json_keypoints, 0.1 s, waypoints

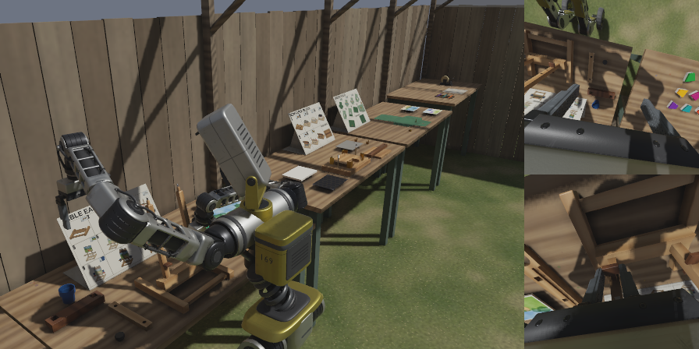R 380 -65 137, 25 1 -97, -1 100 0, 27. L 325 397 477, 0 0 -100, 0 100 0, 110. Base. Camera -712 946 1036, 56 -73 -38, -79 -61 0
{"right": {"points": [349.8, -65.4, 253.1, 380.5, -88.0, 136.9, 379.9, -41.2, 137.1]}, "left": {"points": [325.3, 397.4, 597.1, 325.4, 462.4, 477.1, 325.3, 332.4, 477.1]}, "base": [0.0, 0.0, 0.000]}

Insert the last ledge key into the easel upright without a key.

{"right": {"points": [364.5, -66.0, 249.9, 395.4, -83.3, 133.8, 394.6, -46.5, 133.9]}, "left": {"points": [326.3, 396.5, 596.9, 326.3, 461.4, 476.9, 326.2, 331.4, 476.9]}}
